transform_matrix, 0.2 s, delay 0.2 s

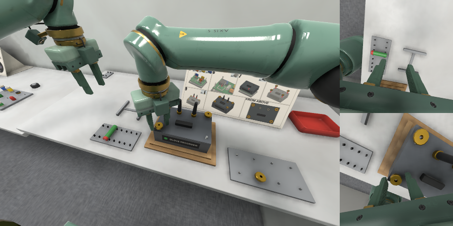R 445 116 916, 0 -1 -100, 65 -76 0, 38. L 479 342 992, 0 0 -100, 100 0 0, 45. Base. Camera 235 22 1187, 68 19 -70, 27 -96 0
right matrix: 0.762 0.648 -0.004 0.445 0.648 -0.762 -0.008 0.116 -0.008 0.003 -1.000 0.916; gripper: 0.038
left matrix: 0.002 1.000 -0.002 0.479 1.000 -0.002 0.001 0.342 0.001 -0.002 -1.000 0.992; gripper: 0.045
base: 0.000 0.000 0.000

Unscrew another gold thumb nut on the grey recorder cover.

right matrix: 0.767 0.641 0.001 0.446 0.641 -0.767 0.003 0.116 0.003 -0.001 -1.000 0.912; gripper: 0.033
